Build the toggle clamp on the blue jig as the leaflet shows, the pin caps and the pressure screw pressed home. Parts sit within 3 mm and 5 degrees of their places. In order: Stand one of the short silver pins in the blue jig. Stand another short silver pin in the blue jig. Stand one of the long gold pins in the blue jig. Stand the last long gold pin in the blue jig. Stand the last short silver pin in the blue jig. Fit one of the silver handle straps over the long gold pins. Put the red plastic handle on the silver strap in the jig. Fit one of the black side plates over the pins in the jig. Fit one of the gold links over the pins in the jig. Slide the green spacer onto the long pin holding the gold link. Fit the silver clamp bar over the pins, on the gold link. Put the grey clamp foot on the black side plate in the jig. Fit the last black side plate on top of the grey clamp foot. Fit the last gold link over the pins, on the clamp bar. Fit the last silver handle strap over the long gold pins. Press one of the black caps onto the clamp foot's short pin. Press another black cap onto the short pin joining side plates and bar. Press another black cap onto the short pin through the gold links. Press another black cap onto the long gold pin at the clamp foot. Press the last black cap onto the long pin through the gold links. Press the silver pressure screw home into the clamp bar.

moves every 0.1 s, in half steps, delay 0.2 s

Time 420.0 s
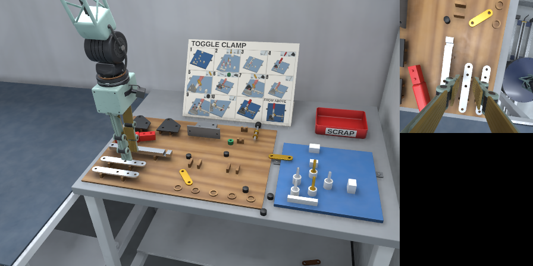C533 R432669483501600500473500404035e412477440

R486514503
R494510501
hold
hold
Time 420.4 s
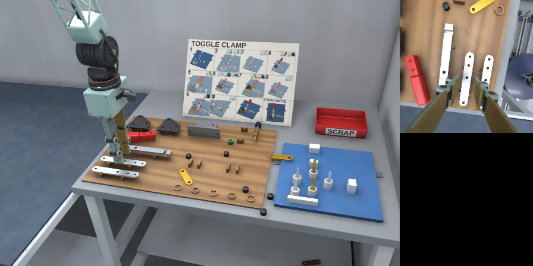C533 R428672484501600500472500404035e411478443

hold
R500510500
R500520500
R500520500
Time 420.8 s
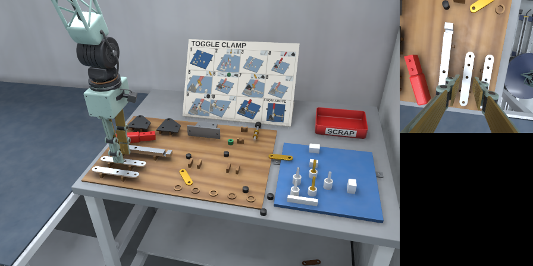C533 R428673484500600500473500404035e411479443

R500512500
R500506500
hold
hold
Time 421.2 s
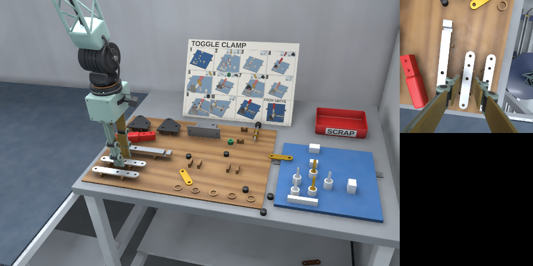C533 R428676484500600500472500404035e412481445

R500500500500500500464
hold
hold
hold
